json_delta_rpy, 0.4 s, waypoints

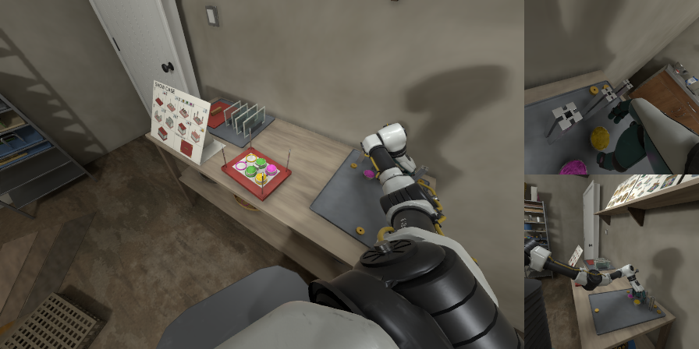R 263 -776 66, -1 0 -100, -67 -74 0, 62, tips 15 8 124, 23 85 126, 6 85 126, -9 40 66, -21 39 60. Base. Camera 76 -42 637, 58 -30 -76, -45 -89 1

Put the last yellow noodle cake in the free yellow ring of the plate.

{"arm": {"position": {"x": 0.8, "y": -0.2, "z": -31.1}, "rotation": {"roll": -0.2, "pitch": -0.4, "yaw": 0.0}, "grip": 0.59, "thumb": {"thumb_x": 1.0, "thumb_y": 5.0, "thumb_z": 0.0}, "index": {"index_x": 0.0, "index_y": -2.4, "index_z": 0.0}, "middle": {"middle_x": 0.0, "middle_y": -2.5, "middle_z": -0.5}, "ring": {"ring_x": -1.0, "ring_y": 0.0, "ring_z": -1.0}, "little": {"little_x": 0.1, "little_y": 0.0, "little_z": -0.9}}}
